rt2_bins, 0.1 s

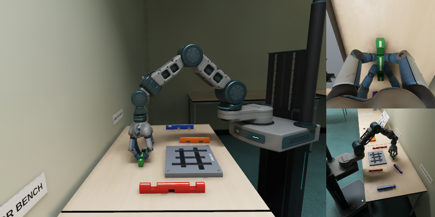R 650 -114 31, 0 0 -100, 32 -95 0, 28, tips 0 -24 156, 23 0 157, 0 23 157, -23 0 157. Base. Camera 896 685 409, -40 -89 -20, -91 41 -3

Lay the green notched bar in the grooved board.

0 128 128 135 128 128 128 234 128 128 128 128 128 128 128 128 128 128 128 128 128 128 128
